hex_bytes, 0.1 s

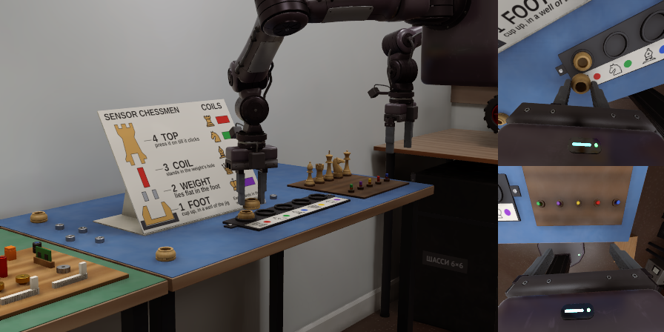R 418 303 1983, 0 100 0, 58 0 82, 110. L 6 371 1618, 0 100 0, 94 0 35, 38. Base. Camera 429, 0 18 98, 100 0 0

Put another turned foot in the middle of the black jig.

8008008008008008000008C88E5800800800800BFA800800800
